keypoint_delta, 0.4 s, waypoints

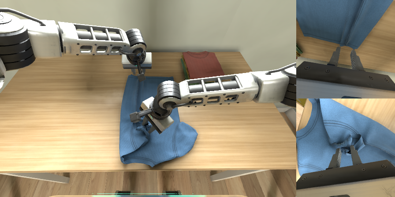R 0 491 218, -27 96 0, -62 -17 76, 28. L -42 433 460, 0 93 38, -100 0 0, 31. Base. Head 0 54. Camera 1324, 0 81 58, 100 0 0

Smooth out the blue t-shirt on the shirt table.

R504480500508501499496499501 L500501500500500499500500499 B499500500 E499496
